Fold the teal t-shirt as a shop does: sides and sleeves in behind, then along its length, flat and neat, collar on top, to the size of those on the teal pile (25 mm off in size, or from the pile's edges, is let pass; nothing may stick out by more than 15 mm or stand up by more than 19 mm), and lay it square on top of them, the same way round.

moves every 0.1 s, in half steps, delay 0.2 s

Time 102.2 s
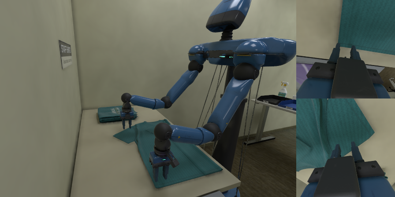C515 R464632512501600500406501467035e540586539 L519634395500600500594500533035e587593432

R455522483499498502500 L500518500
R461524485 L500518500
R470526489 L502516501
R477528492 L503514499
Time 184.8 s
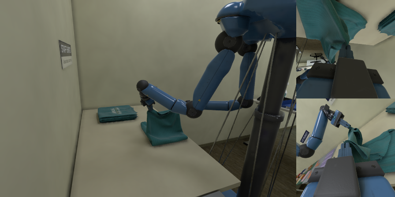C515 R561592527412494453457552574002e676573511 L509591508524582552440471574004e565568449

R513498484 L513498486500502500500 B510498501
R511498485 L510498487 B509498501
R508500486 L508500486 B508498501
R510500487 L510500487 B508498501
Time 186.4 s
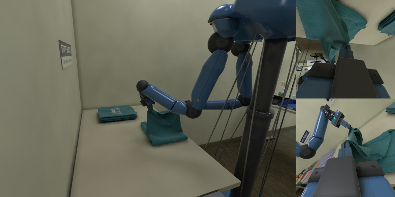C515 R561592527412494453457552574002e678571516 L509592508525582552440471574004e566571454

R493518517489500495500 L494520519493492495500
R491522520485500495500 L492524523492490494500
R491524525485502495500 L491526526490488493500
R491526526483502493500 L489528526488488493500
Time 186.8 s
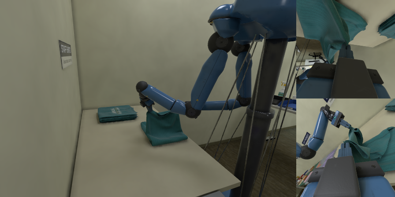C515 R560595529412493453458557571002e676571517 L508595510525583550436475573004e565570455

R491526526482500492500 L489528526489488491500
R490530528480500491500 L489528526489486491500
R488530528480502491500 L490528528488486493500
R490530528482502492500 L490530528488484493500
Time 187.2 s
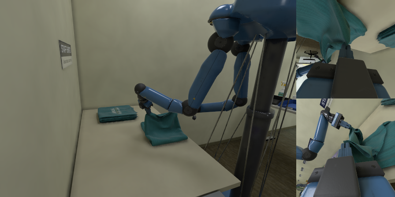C515 R558601535411491454461568562002e671572520 L506601516526585545429486569004e562569458

R490530528484502491500 L490528528490482493500
R490528528484504491500 L491526526490482493500
R492526529484504491500 L491526526488482493500
R493526527485502489500 L491524526490484493500
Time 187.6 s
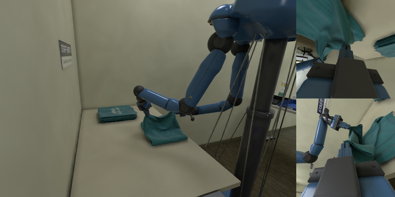C515 R556608542410491457467578553002e664573524 L504608523526588541420496560004e559567462

R490524524487502490500 L491522525490484493500
R491522520486504492500 L490520522490484493500
R493518521488504493500 L491518520492486494500
R497516518490502493500 L493514517493488497500
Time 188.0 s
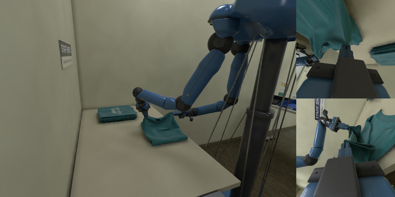C515 R554613547409492460474586544002e659573528 L502613529526589536413506549004e555565466

R495512515492502494500 L496512514493490497500
R499508508493500495500 L498506510496492498500
R499502502
R500498500500500500500 L501500498500500500500
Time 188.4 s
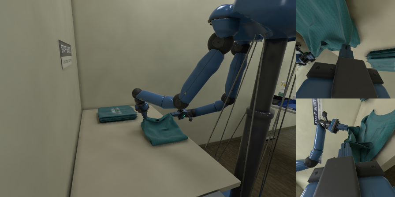C515 R553617551408494462478590538002e656573530 L500617532526591533410511541004e552563469

hold
L500498500
hold
hold
hold
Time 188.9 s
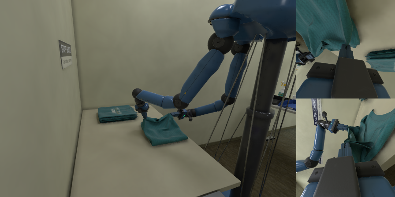C515 R553617551408494462479590537002e655573531 L500617532526591533409511541004e552563469

R501492494503502497500 L500494496
R500482489507502494500 L500488491502500501500
R501476487508502492500 L500484489502502501500
R497474486508502492500 L500484489501502503500
R494476484510504491500 L500484491503502503500
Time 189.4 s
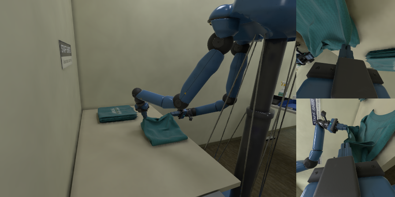C515 R552615550407497463481590540002e658573528 L500615532526590534409510541004e552563469

R491478485510504491500 L498486490
R489480484508502491500 L497488492503502503500
R487484485508502491500 L494490493
R483488484508502492500 L495494491503500503500
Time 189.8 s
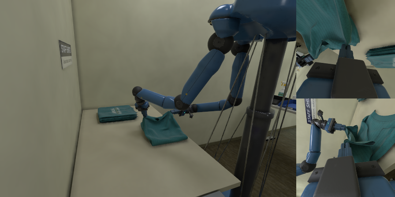C515 R551610547407506465488588547002e664573524 L500612529525590535410508543004e553564467

R478492482507500494500 L494496493503502503500
R469494480505500493500 L496498494501502503500
R462492481504500495500 L493498495500500504500
R462494481504500495500 L493500495502500505500
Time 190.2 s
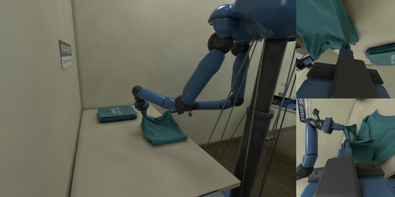C515 R547607543407514466494585552002e666573523 L499611528523590537411504544004e554565466

R462496481504500495500 L494498498
R465498485502500494500 L494498498501502503500
R469500486502500494500 L494500498501502503500
R482500492
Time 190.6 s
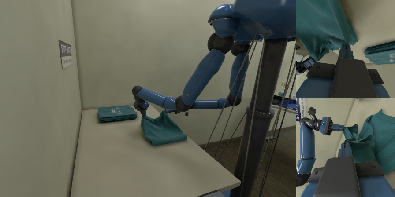C515 R539606539407518467497584555002e663573526 L497610527520590538411501545004e555565465

hold
hold
hold
hold
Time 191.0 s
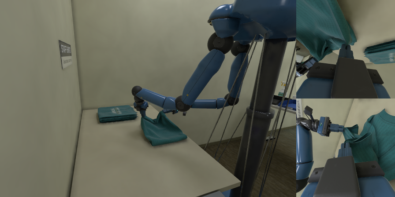C515 R534606537408521467499583556002e660573527 L497611526520590538411500546004e554565465

hold
hold
hold
hold
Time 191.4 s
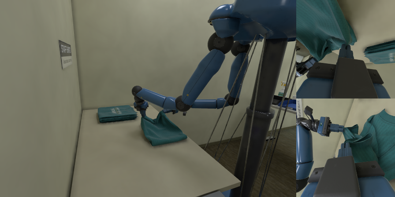C515 R534606537408521467499583556002e660573527 L497611527520590538411500546004e554565465

hold
hold
hold
hold
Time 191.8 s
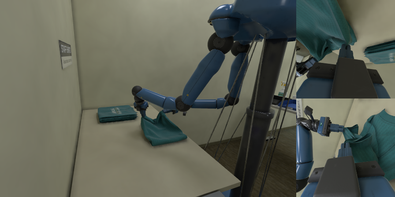C515 R534606537408521467499583556002e660573527 L497611526520590538411500546004e554565465

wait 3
R504506506497500501500 L500498500500498500500
R508514512496500500500 L501498503499498497500
R509520515494502499500 L502500505499498497500
R511520516491502500500 L502500505499496497500
R514522519491502500500 L504498506497496497500
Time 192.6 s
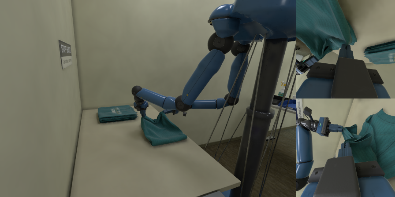C515 R535608539408519467498584554002e660573527 L497610527520590538411501545004e554565465

R515524522491502500500 L506498507497496497500
R516524522489502500500 L506500507497496497500
R519524521489502500500 L508500508498496495500
R518524523489502500500 L509500508497496497500
